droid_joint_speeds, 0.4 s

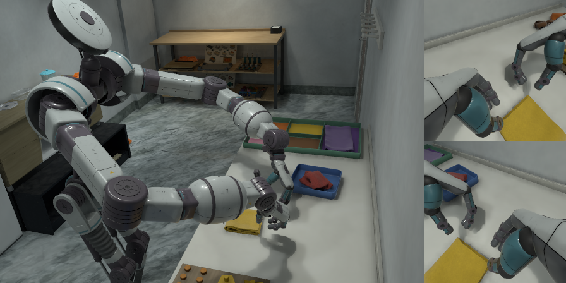R joints 85 43 -88 82 93 -51 31, 738 -136 80, -45 36 -82, 89 24 -38, 25, tips 21 35 153, 30 81 154, 5 81 154. L joints 86 29 -89 75 93 -54 29, 744 -5 80, -50 -28 -82, -84 39 38, 26, tips 21 -34 153, 30 -81 155, 6 -81 154. Torso joints 530. Base. Camera 842 -1306 1024, -21 87 -45, 98 20 -7

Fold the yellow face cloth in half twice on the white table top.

[0.01, 0.01, 0.00, 0.00, 0.01, -0.01, -0.01, 0.79, 0.000, 0.000, 0.000, 0.000, 0.000, 0.000, 0.000, 0.000, 0.000, 0.01, 0.02, 0.01, 0.02, 0.00, -0.01, 0.00, 0.78, 0.000, 0.000, 0.000, 0.000, 0.000, 0.000, 0.000, 0.000, 0.000, 0.000, 0.000, 0.000, 0.000]
